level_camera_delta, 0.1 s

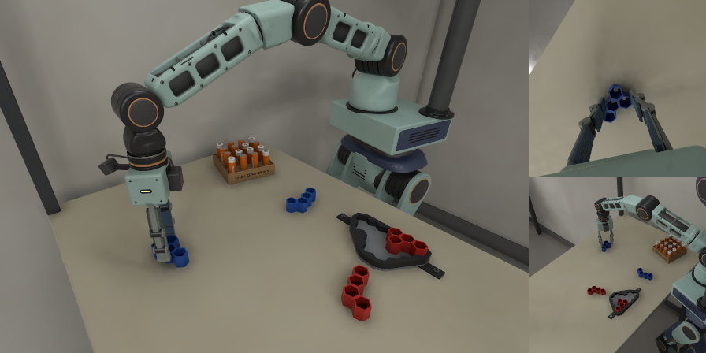R -202 425 479, 0 100 1, -10 -1 100, 52. Base. Camera 462, 0 50 87, 100 0 0

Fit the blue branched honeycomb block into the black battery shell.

R500493500500500500491
